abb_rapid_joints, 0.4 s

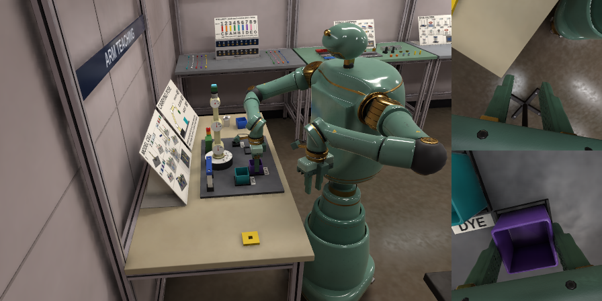R joints 70 35 -87 113 -147 105 56, 390 -119 896, 1 1 -100, -20 -98 -1, 58. L joints 113 75 -107 135 127 -106 15, 333 305 1049, -1 0 -100, -98 -21 1, 33. Torso joints 367. Base. Camera 813 1120 1727, -19 -85 -50, -97 25 -5
T_ROB_R: MoveAbsJ [69.6,34.9,-86.6,112.6,-147.4,104.9,56.1], vmax, fine, tool0;
T_ROB_R: g_MoveTo 57.7;
T_ROB_L: MoveAbsJ [113.1,75.1,-106.7,134.7,127.1,-105.6,14.5], vmax, fine, tool0;
T_ROB_L: g_MoveTo 32.5;
Set_torso [366.7];
Set_base [0.0,0.0,0.0];

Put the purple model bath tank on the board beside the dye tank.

T_ROB_R: MoveAbsJ [69.7,34.9,-86.6,112.6,-147.4,105.0,56.1], vmax, fine, tool0;
T_ROB_R: g_MoveTo 67.7;
Set_base [-0.2,-0.2,0.0];
